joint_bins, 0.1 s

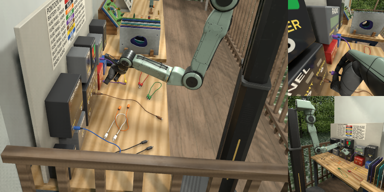R joints 1 5 98 -23 -72 90, 639 -66 117, 46 25 -85, 21 -96 -17, 1, tips 23 41 129, 25 68 131, 8 54 76, -14 52 67. Torso joints 734. Base. Camera 80 1264 964, 20 -82 -54, -96 -28 6

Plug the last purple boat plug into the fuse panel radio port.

128 129 127 128 128 128 0 128 128 128 128 128 128 128 128 128 128 128 128 128 128 128 128
